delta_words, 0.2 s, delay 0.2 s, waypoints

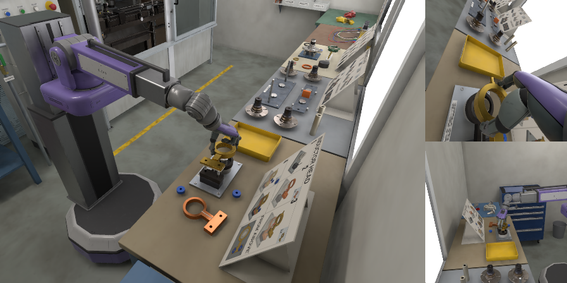R 67 619 737, 1 99 -11, 87 4 49, 80, tips 15 2 123, 24 98 121, 6 96 123, -8 29 64, -17 31 56. Camera 1594, 3 62 78, 100 -4 0

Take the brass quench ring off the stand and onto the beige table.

R right 1 up 2 tipaway 0 close 14t503557480i498471502m500463493r500500499l500500501
